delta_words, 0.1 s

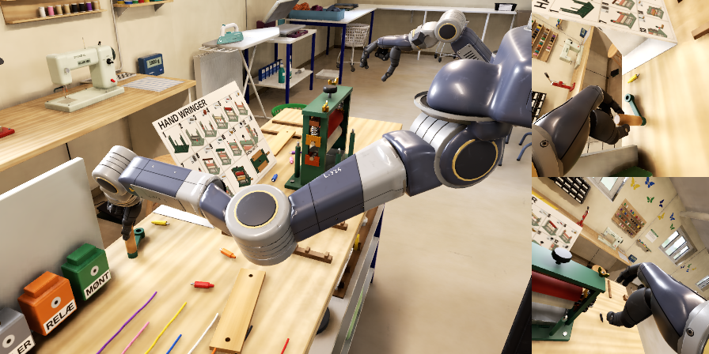R 328 288 1243, -32 91 28, -70 -43 58, 62, tips 15 8 124, 24 85 126, 7 85 125, -10 40 66, -21 39 59. L -308 528 751, -27 96 -2, 6 0 -100, 9, tips 15 -29 124, 15 -62 125, 6 -44 69, -10 -40 60, -21 -40 55. Base. Camera 600, 0 47 88, 100 0 0

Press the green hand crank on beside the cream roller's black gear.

R right 0 close 1t500500500i500500500m500500500r500501499l500500500 L right 0 close 9t500492498i501509498m500500498r500500498l500500499 B500500500
